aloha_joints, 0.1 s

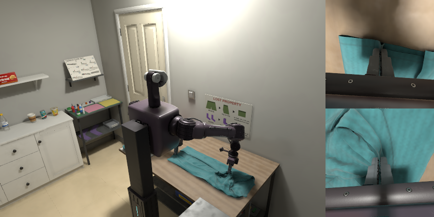R joints 76 35 -113 65 -66 10 15, 482 -275 43, -22 4 -98, 93 30 -19, 4. L joints 72 35 -111 81 -64 4 46, 410 190 29, -26 -7 -96, 96 -1 -26, 2. Torso joints 847. Base. Camera -697 -884 1100, 63 68 -39, 71 -70 -7
[1.262, 0.607, -1.940, 1.406, -1.124, 0.075, 0.803, 0.02, 1.320, 0.615, -1.964, 1.135, -1.158, 0.176, 0.255, 0.03, 0.847, 0.000, 0.000, 0.000]

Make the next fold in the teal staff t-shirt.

[1.262, 0.606, -1.940, 1.404, -1.125, 0.076, 0.803, 0.00, 1.318, 0.609, -1.965, 1.123, -1.157, 0.181, 0.250, 0.02, 0.847, 0.000, 0.000, 0.000]
